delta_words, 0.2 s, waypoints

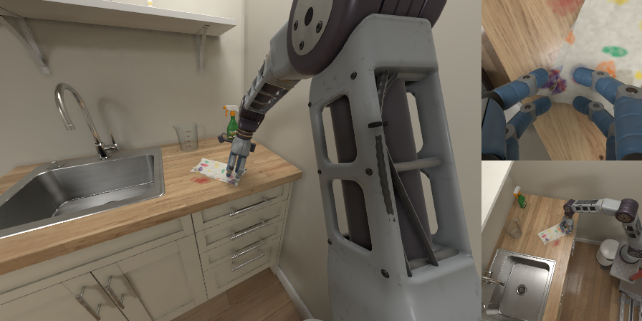R -30 341 549, -27 96 -4, -5 3 100, 26, tips 18 -21 146, 18 20 146, -18 20 146, -18 -21 146. Base. Head -14 28. Camera 1294, 0 47 88, 100 0 0

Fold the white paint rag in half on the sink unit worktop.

R left 5 down 2 away 2 tipaway 1 ccw 16 tipleft 6 open 1t500500500i500501500m500500500r500500500 B500501500 E500500
